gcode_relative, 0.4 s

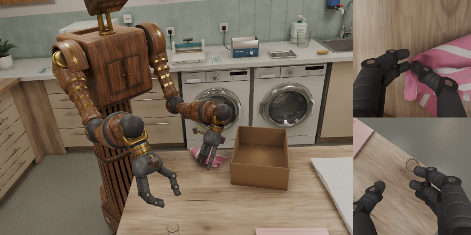R 798 -312 216, 53 -6 -85, -10 -99 0, 41, tips 0 -56 145, 23 12 147, 0 3 143, -23 11 147. L 577 84 34, -12 -43 -90, -63 73 -26, 0, tips 0 8 144, 23 -13 147, 0 -10 146, -23 -103 128. Camera 1355 -664 827, -69 55 -47, 65 75 -9

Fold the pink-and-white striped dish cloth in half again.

T1 G91 G1 X0.0 Y0.0 Z0.0 A0.0 B0.0 C0.0 S40.1
T2 G91 G1 X28.2 Y-37.0 Z-2.5 A7.7 B9.2 C-0.6 S0.0
